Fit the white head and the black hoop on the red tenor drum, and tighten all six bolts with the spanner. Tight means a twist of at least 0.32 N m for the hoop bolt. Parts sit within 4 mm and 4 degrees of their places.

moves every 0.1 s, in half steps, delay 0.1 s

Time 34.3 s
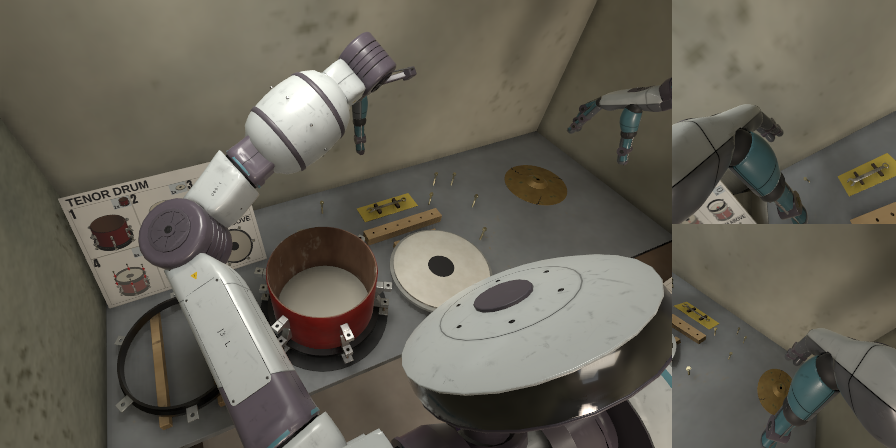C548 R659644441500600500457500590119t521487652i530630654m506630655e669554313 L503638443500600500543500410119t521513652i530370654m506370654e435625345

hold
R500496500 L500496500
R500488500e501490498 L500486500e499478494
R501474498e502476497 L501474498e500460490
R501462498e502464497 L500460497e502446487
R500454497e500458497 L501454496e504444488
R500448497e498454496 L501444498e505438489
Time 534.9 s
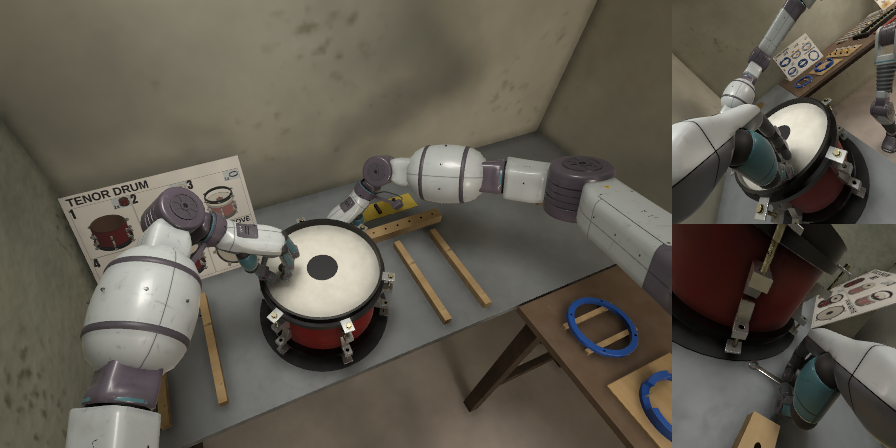C548 R502721422500600500409500459000t525545633i527568636m509555581e622638391 L465671360516599505405517474006t522455653i530429655m506428654e438631245

R497480501
R497482501 Lt502505501
R497490501
hold
hold
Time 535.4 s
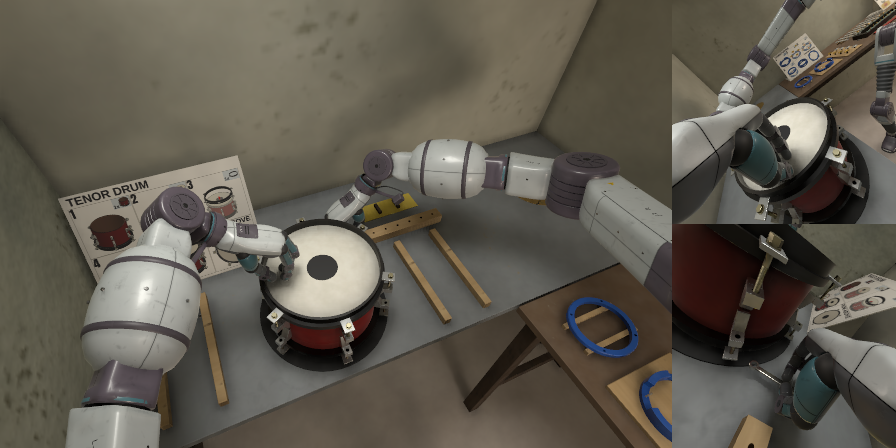C548 R501716422500600500409500459000t525545633i527568636m509555581e623636392 L465671360516599505405517474006t522455653i530429655m506428654e438631245

R502472501e506480505 Lt501506501
R507444499501494498500
R524436496500480500500
R543458489498468499500
R552478487498458499500
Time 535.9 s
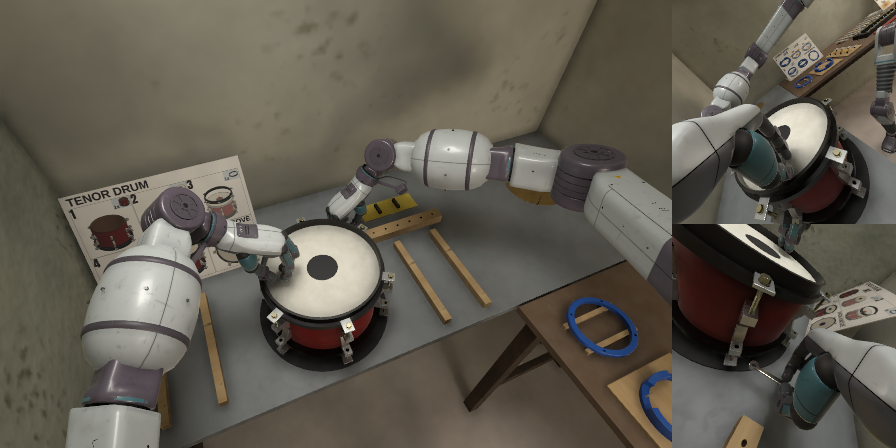C548 R504707421500600500411500454000t525545633i527568636m509555581e625631393 L465671360516599505405517474006t521455653i530429655m506428654e438631245

R556492489498454499500
R559502488499452497500e508494502
R559502488499452497500e506492501
R560502486499452497500e506494501
R560502486498452499500e509496500 Lt502505502
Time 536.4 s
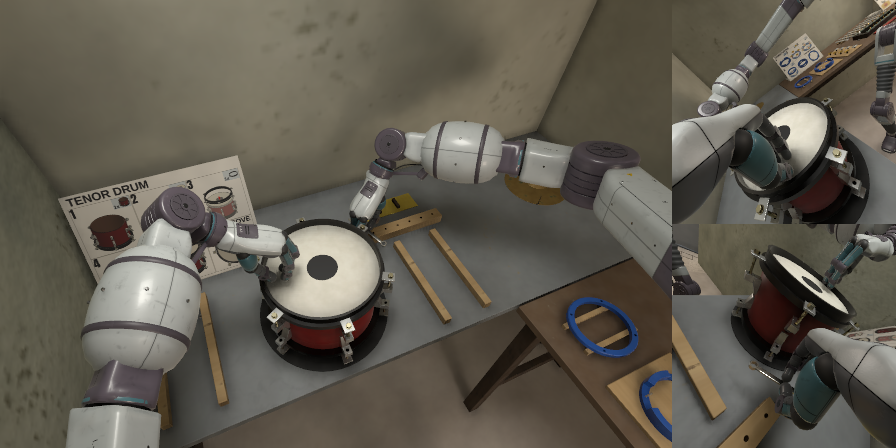C548 R518704418499600501437500423000t525545633i527568636m509555581e630630393 L465671360516599505405517474007t521455653i530429655m506428654e438631245

R561504487499452497500
R559502488499452497500t500503499i501496497
R559502488497452497500
R559504488497450497500
R560504486499450497500
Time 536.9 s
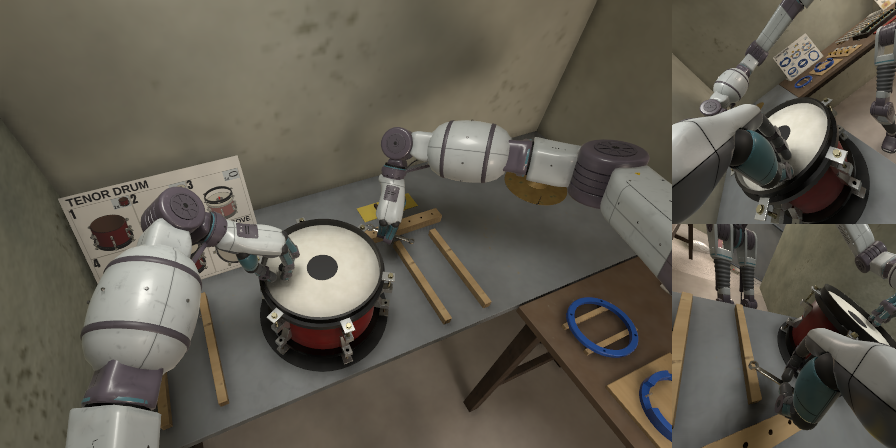C548 R534704414499600501475500403000t525545633i527568636m509555581e633629393 L465671360516599505405517474006t522455653i530429655m506428654e438631245

R560504486499452497500e515488500
R561502487499452497500e517486501 Lt501505501
R558502485499452497500e518488499
R552502487499456497500
R546504491499462497500 Lt501505501
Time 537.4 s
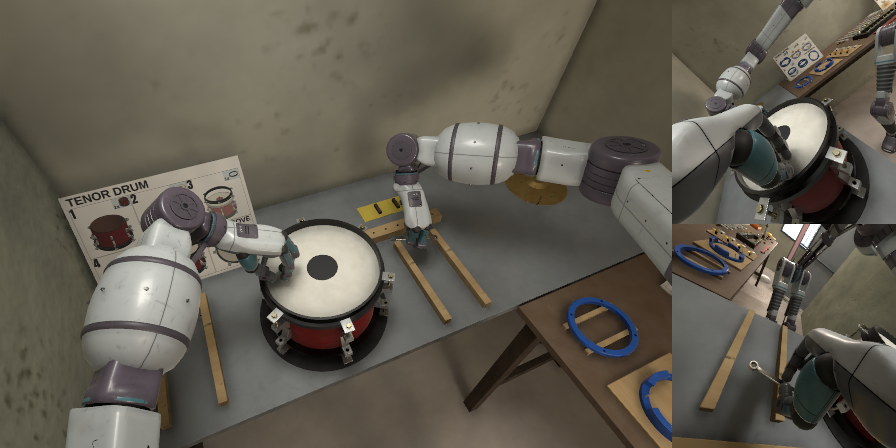C548 R550705411499600500518500402000t525545633i527568636m509555581e638627393 L465671360516599505405517474006t521455653i530429655m506428654e438631245

R534518494499474497500
R520528494501484498500
R510532498501492498500
R502532501
R497530501
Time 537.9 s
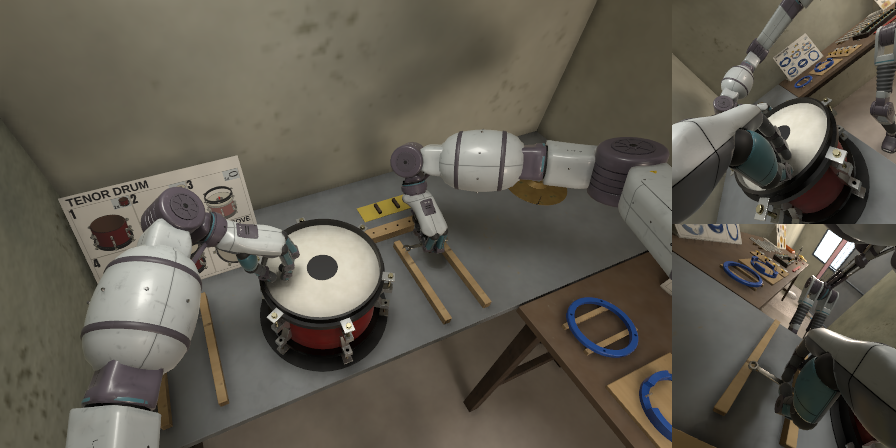C548 R558708409500600500538501408000t525545633i527568636m509555581e641627392 L465671360516599505405517474006t521455653i530429655m506428654e438631245

R498524499
R498512499
hold
hold
R499506502t499505498i501494496m500500501
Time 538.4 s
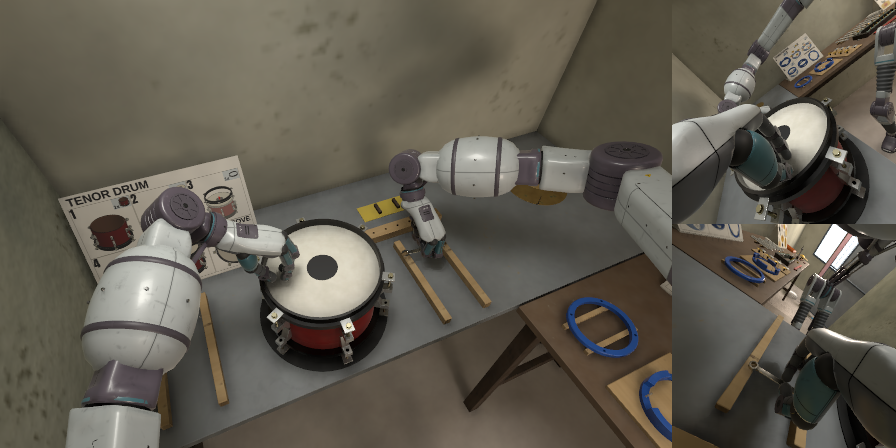C548 R558714409500600500539500408000t525545633i527568636m509555581e640629392 L465671360516599505405517474006t521455653i530429655m506428654e438631245

R499510502t500510496i502489494m500500502
R498510499t501516492i503484489m500500501
R498508499t502518491i504483488m500500499
R500508500i504482488m500501498 Lt501505502
Rt501513493i502486491
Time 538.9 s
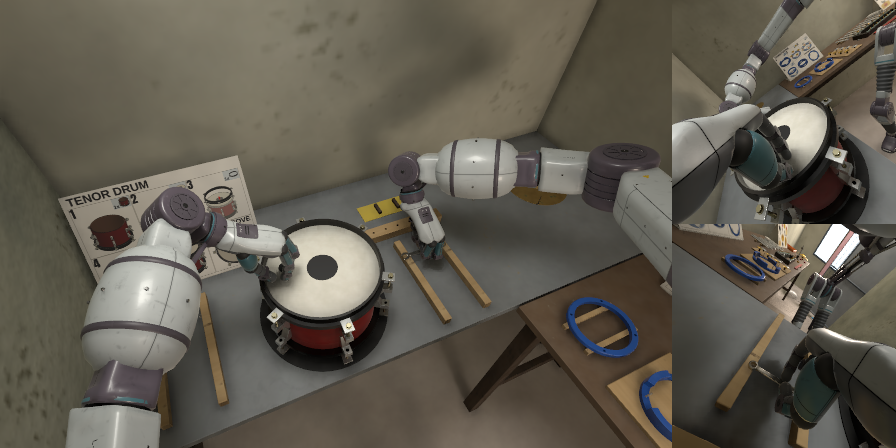C548 R558716409500600500539500408000t525546633i528569636m509555581e639630392 L465671360516599505405517474006t521455653i530429655m506428654e438631245

Rt500505498i501495497m500500501
Rt501500500i501500500
Rt500499500i500501500
Ri500501500
R499502502t500498500i500502500 Lt501506501
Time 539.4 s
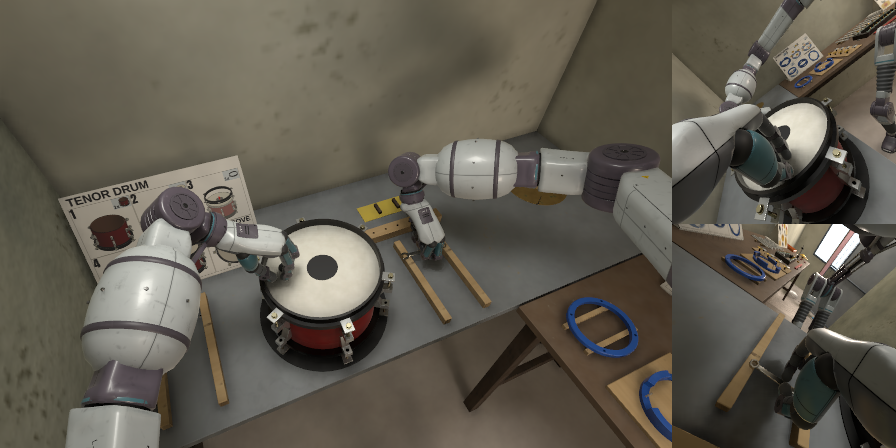C548 R558716409500600500539500408000t525545634i528569636m509555582e639630392 L465671360516599505405517474006t521455654i530429655m506428654e438631245

Rt500496500i501504500
Rt500493500i500508500m500499504
Rt500491500i499510500m500499507
Rt500494500i498508500m500499508
Rm500500507
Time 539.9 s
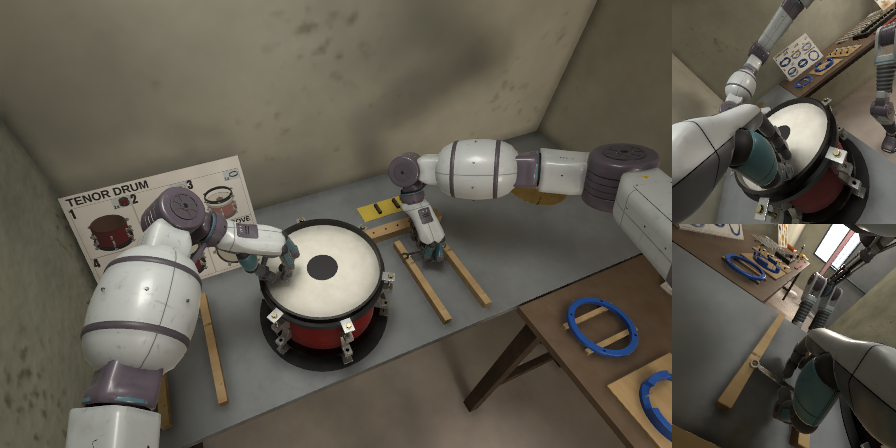C548 R558716409500600500539500408006t525538634i528577636m509554585e639630391 L465671360516599505405517474006t521455653i530429655m506428654e438631245

hold
hold
Rm500500501
Rm500500501
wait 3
R498500499
R498492499
R500484500t499499499i499502499
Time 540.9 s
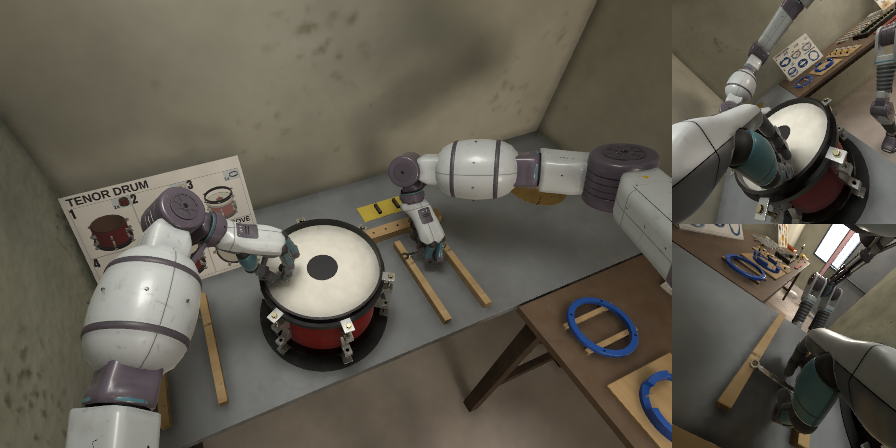C548 R558716409500600500539500408012t525535634i526581636m509554593e639630391 L465671360516599505405517474006t521455653i530429655m506428654e438631245

R499478502t499495500i499505500e503484503
R499476502t500492501i499507499
R497466501t500493501i499506500
R500460500t500496500
R499458502t500499499
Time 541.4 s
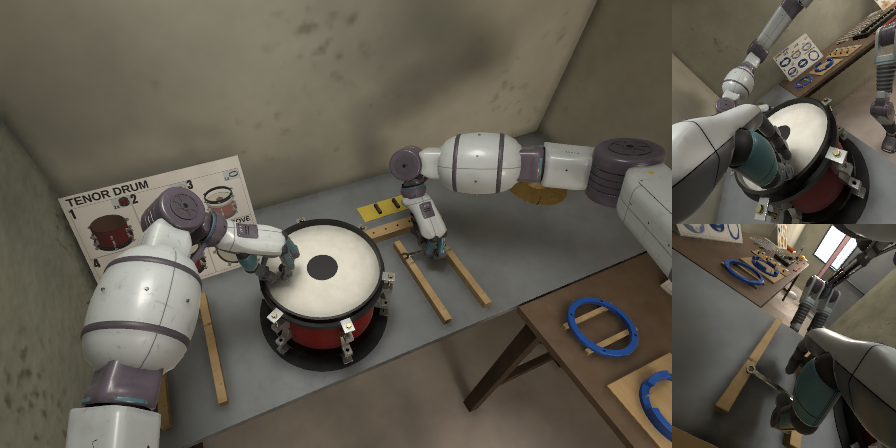C548 R558710409500600500539500408022t524529634i525587635m509554593e640627392 L465671360516599505405517474006t521455653i530429655m506428654e438631245

R499464502
R497480501
R499494502
hold
hold
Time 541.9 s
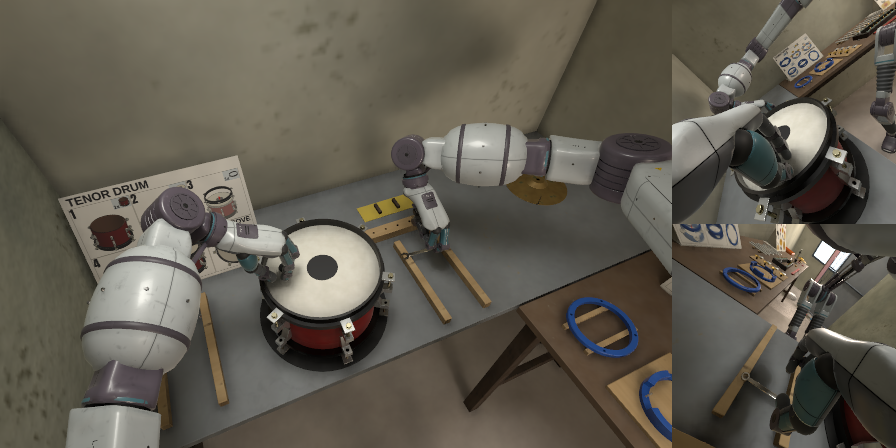C548 R558702409500600501539501408023t524528633i525589635m509554593e642625392 L465671360516599505405517474006t521455653i530429655m506428654e438631245

R498502499
Rt500498504i500504506m500500505
Rt500487515i500517516m499504524
Rt500475520i501532519m497529551
Rt499467515i503531512m497566555
